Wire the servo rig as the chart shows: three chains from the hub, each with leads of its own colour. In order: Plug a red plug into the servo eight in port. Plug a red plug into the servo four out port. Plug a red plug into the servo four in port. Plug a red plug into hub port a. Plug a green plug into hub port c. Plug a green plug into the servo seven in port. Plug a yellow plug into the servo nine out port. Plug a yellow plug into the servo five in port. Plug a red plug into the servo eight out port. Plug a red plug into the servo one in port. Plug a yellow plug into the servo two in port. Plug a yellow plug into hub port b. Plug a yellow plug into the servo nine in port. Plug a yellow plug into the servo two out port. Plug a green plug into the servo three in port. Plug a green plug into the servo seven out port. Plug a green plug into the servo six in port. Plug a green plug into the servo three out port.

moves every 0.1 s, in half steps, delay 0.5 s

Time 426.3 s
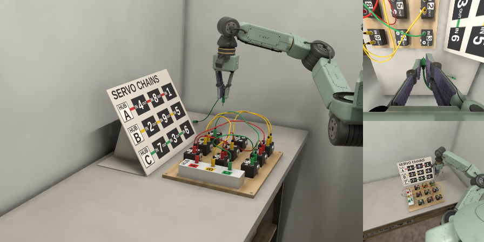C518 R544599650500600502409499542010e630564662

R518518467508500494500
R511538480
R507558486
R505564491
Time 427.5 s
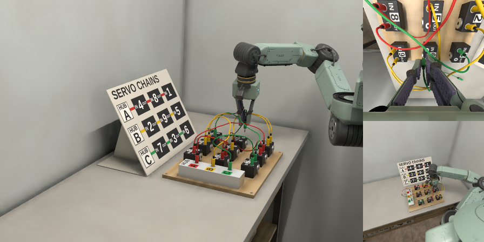C518 R559620628508598516409500542010e632568664

R501502502
R502504504
hold
R500504500
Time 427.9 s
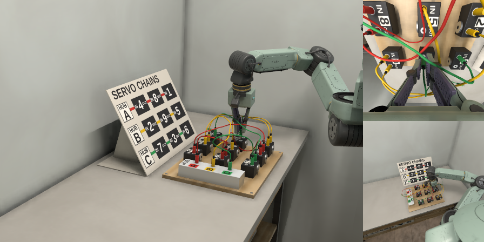C518 R556625628507598516409500542010e629570665

R500504500
R500506500
R500506500
R500508500
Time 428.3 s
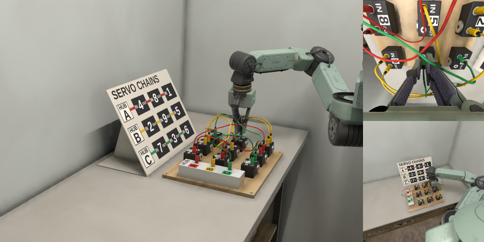C518 R557625629507599516409500542010e630570665

R501510502
R501510502
hold
hold
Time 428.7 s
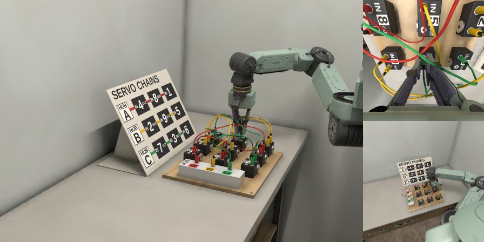C518 R557626629507599516409500542010e630570665

hold
R501508502
R501512502
R501516502
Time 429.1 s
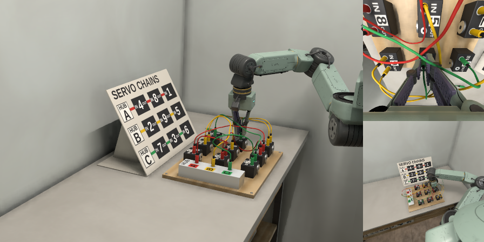C518 R557628629507599515409500542010e630571665

R500518500
R499520503
R499518503
R499520503
